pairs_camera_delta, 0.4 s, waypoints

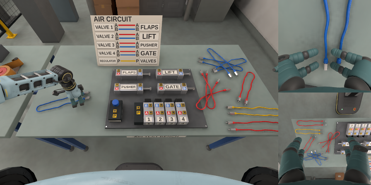R 464 -54 362, 0 54 84, -100 0 0, 112, tips 19 -66 131, 19 66 131, -19 66 131, -19 -66 131. L -335 43 746, 0 54 84, -32 -80 51, 25, tips 19 21 109, 19 -21 109, -19 -21 109, -19 21 109. Base. Head 0 57. Camera 1478, 0 -54 -84

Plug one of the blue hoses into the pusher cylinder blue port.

R: position x=+0 y=+0 z=+0 rotation rx=+0.0 ry=+0.0 rz=+0.0 | L: position x=-1 y=+7 z=+13 rotation rx=+0.2 ry=-0.1 rz=+0.0 grip=-1 thumb thumb_x=+0 thumb_y=+0 thumb_z=+0 index index_x=+0 index_y=+0 index_z=+0 middle middle_x=+0 middle_y=+0 middle_z=+1 ring ring_x=+0 ring_y=+0 ring_z=+1 | base forward=+0 left=+0 turn_left=+0.0 | head pan=-0.1 tilt=-0.1
